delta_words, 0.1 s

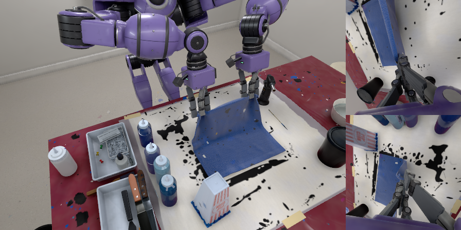R 82 554 546, 11 96 -27, -38 29 88, 0. L 277 554 629, 11 96 -27, -38 29 88, 0. Camera 708, -2 72 69, 100 3 0

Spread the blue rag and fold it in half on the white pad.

R left 15 down 40 away 31 tipaway 6 tipleft 2 open 1 L left 13 down 40 away 33 tipaway 6 tipleft 2
